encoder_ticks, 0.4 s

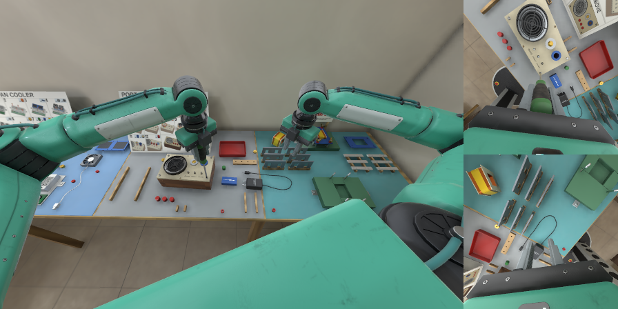R joints 78 79 -74 128 90 -94 -61, 424 -374 188, 0 0 -100, -94 -34 0, 30. L joints 88 12 -80 104 89 -100 117, 483 -51 225, 2 1 -100, 44 -90 0, 29. Torso joints 628. Base. Head -20 49. Camera 127 -29 614, 62 -23 -75, -34 -94 0
2932,2944,1202,3508,3078,975,1359,30,3047,2184,1133,3229,3056,909,3383,29,628,0,0,2048,1819,2602

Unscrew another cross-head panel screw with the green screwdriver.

2932,2944,1202,3508,3078,975,1359,30,3037,2182,1139,3226,3054,898,3778,0,628,0,0,2048,1818,2602
